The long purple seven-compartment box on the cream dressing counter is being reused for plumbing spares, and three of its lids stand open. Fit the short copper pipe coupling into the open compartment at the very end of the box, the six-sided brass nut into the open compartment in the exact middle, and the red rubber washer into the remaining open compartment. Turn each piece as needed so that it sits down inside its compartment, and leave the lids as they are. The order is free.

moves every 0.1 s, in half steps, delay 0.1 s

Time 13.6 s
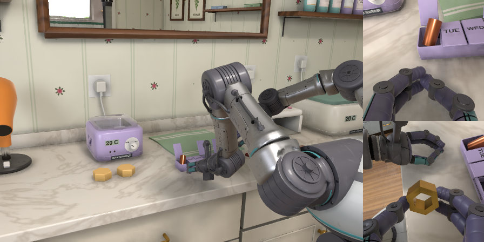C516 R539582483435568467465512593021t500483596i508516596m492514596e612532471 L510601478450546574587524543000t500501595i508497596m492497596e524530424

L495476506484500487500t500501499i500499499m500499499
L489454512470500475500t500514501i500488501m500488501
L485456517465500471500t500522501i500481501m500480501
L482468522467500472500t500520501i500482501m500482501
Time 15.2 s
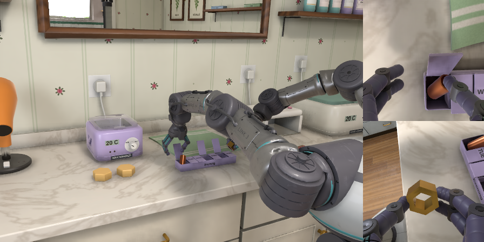C516 R539582483435568467465512593020t500483596i508516596m492514596e612532471 L497593497489594531594500534036t500524596i508477597m492477597e528549435

L502504501
L504512500
L504514500
L501512498
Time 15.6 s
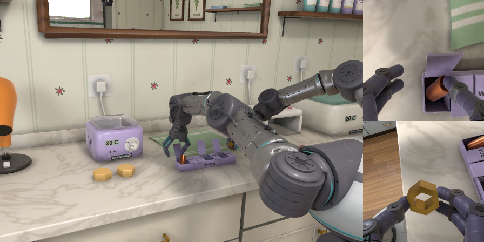C516 R539583483435568467465512593020t500484596i508516596m492515596e611532471 L497595497489594532594500534036t500524596i508477597m492477597e529549435

L500508496
L501504489
L501500485
L500498482
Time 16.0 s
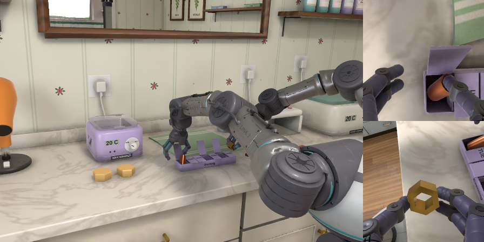C516 R539583483435568467465512593020t500484596i508516596m492515596e611532471 L497597495489594532594500533036t500524596i508477597m492477597e531546435

L500500482
L500500482
L500500482
L501502485
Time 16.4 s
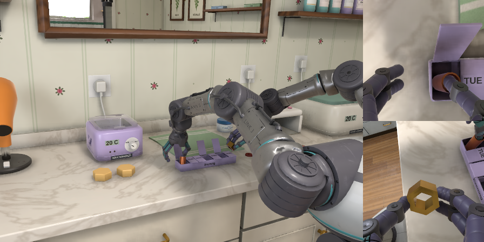C516 R539583483435568467465512593020t500484596i508516596m492515596e611532471 L497597491489594532594500533036t500524596i508477597m492477597e533541434

L500498491
hold
L501490498
L503484499
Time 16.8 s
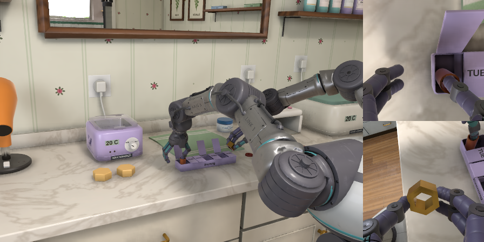C516 R539583483435568467465512593020t500484596i508516596m492515596e611532471 L497596490489594532594500533036t500524596i508477597m492477597e533540433

L510484503
L520488506
L523494507
L525498508
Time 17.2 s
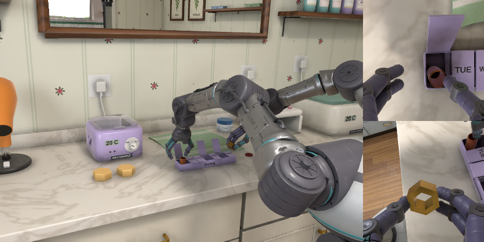C516 R539583483435568467465512593020t500484596i508516596m492515596e611532471 L501594491489594532594500533036t500524596i508477597m492477597e536539433

L517498506
hold
hold
L501508503490494493500
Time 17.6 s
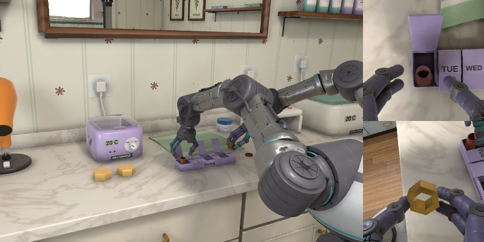C516 R539583483435568467465512593020t500484596i508516596m492515596e611532471 L503594492489594532594500533036t500524596i508477597m492477597e537539434

L501516503482490486500
L500520500484492487500
L500516500492494494500
L502510501496498498500
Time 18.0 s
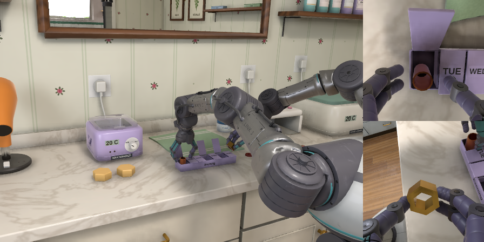C516 R539583483435568467465512593020t500484596i508516596m492515596e611532471 L503597492495598521592496539036t500524596i508477597m492477597e532547435

hold
hold
hold
L499498497t500496500i500504500m500504500
L500498496t500495500i500505500m500505500
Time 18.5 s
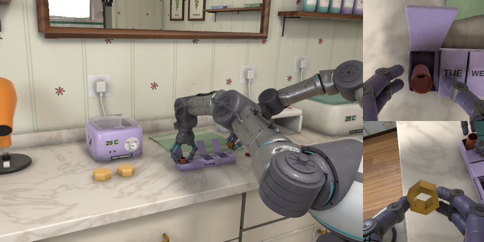C516 R539583483435568467465512593020t500484596i508516596m492515596e611532471 L503598492495598521592497539035t500523596i508477597m492478597e532547435

Lt500495500i500506500m500505500
Lt500495500i500506500m500506500
Lt500495500i500506500m500506500
Lt500495500i500506500m500506500
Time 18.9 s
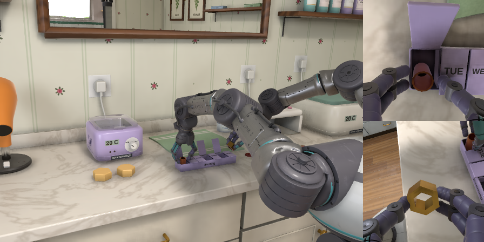C516 R539583483435568467465512593020t500484596i508516596m492515596e611532471 L503598492495598521592497539023t500518596i508484597m492483597e532546435

Lt500495500i500506500m500506500
Lt500495500i500506500m500506500
Li500506500m500506500
Lt500496499i500503499m500503499
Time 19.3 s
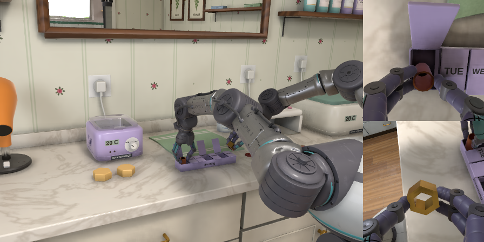C516 R539583483435568467465512593020t500484596i508516596m492515596e611532471 L503598492495598521592497539014t500514597i508490598m492489598e532546435

Lt500491496i500506497m500507497
Lt500486493i500510495m500510495
Lt500485493i500511495m500511495
hold
hold
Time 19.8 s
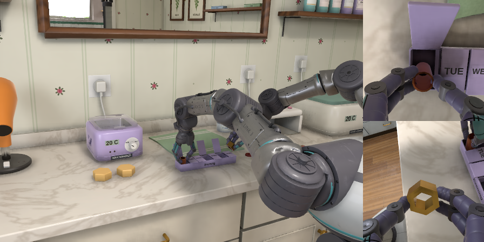C516 R539583483435568467465512593020t500484596i508516596m492515596e611532471 L503598492495598521592497539011t500512596i508490597m492489597e532547435

L500494500
L500488500
L500482500
L501476498
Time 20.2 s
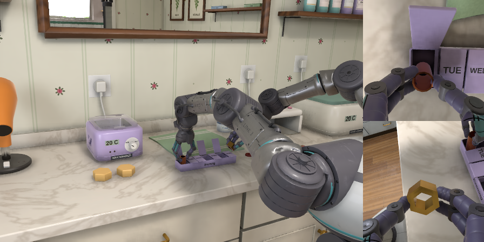C516 R539583483435568467465512593020t500484596i508516596m492515596e611532471 L503596492495598521592497539011t500512596i508490597m492490597e532546435

L501472498
L502474496502500501500
L506480488511498506500e523446485
L511486479521496511500e539420473
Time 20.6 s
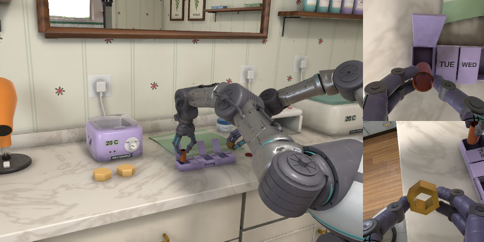C516 R539583483435568467465512593020t500484596i508516596m492515596e611532471 L504591491493597524592497540011t500512596i508490597m492490597e535539433

L515490472528496516500e538422466
L516498470535496520500e528428458
L517506466541496521500e510436454
L517512464544496523500
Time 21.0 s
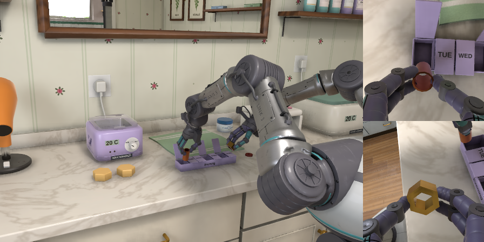C516 R539582483435568467465512593020t500484596i508516596m492515596e611532471 L507590485479585548591499542011t500512596i508490597m492490597e540523425

L514516464545494526500
L511524470544494525500
L511530474544496525500
L509530482537498519500
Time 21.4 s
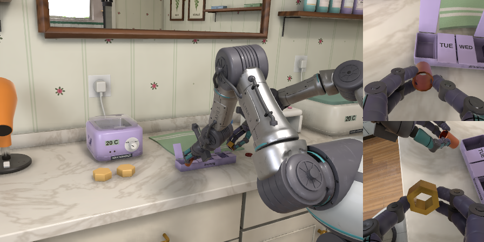C516 R539583483435568467465512593020t500484596i508516596m492515596e611532471 L510595479464560571589501545011t500512596i508490597m492490597e525522418

L506528488529498513500
L504518493519498507500
hold
hold
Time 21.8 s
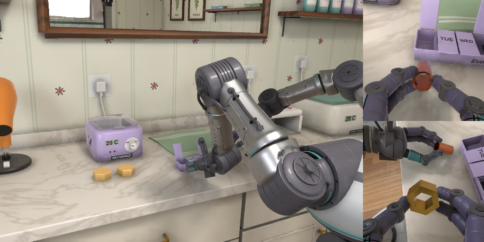C516 R539583483435568467465512593020t500484596i508516596m492515596e611532471 L511598477460547579589500546011t500512596i508490597m492490597e520528421

hold
hold
L500508500506500505500
L503518499513500509500
L505518496518500509500
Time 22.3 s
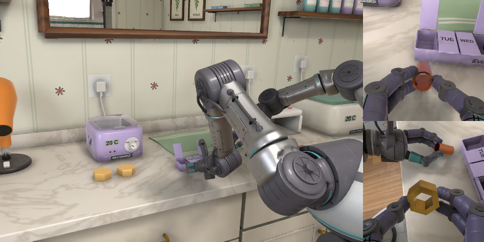C516 R539583483435568467465512593020t500484596i508516596m492515596e611532471 L511600477458542581589501546011t500512596i508490597m492490597e520531423

L506514489518500509500
L506514489514498507500
L505512491511500506500
L503506495507500504500
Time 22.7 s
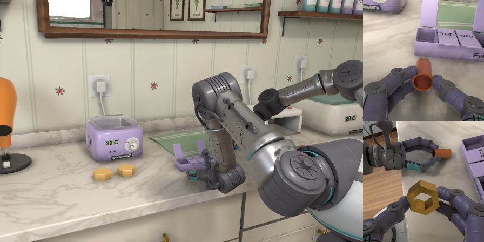C516 R539583483435568467465512593020t500484596i508516596m492515596e611532471 L512603476456530585589500546011t500512596i508490597m492490597e519537426

hold
hold
Lt500490496i500509497m500507497
L500498500t500496499i500503499m500503499
Rt500510496m500495499 Lt500501500i500499500m500499500
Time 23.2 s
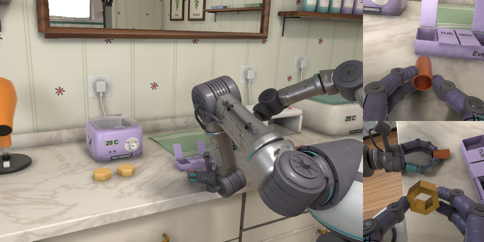C516 R539583483435568467465512593020t500484596i508516596m492515596e611532471 L512603475456529585589501546011t500512596i508490597m492490597e519538427

hold
Lt500501500i500499500m500499500
L499498502495500497500i500499500
L497496505473500486500t500503500i500497500m500497500e508464484
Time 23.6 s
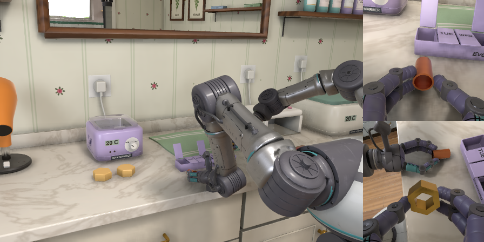C516 R539583483435568467465512593020t500484595i508517596m492515597e611532471 L512603476456529585589501546015t500514596i508488597m492488597e519537426

L495496509452500475500t500507500i500493500m500492500
L496496507440500471500t500509500i500491500m500491500
L495496506440500469500t500506500
L496496507442498468500t500502500
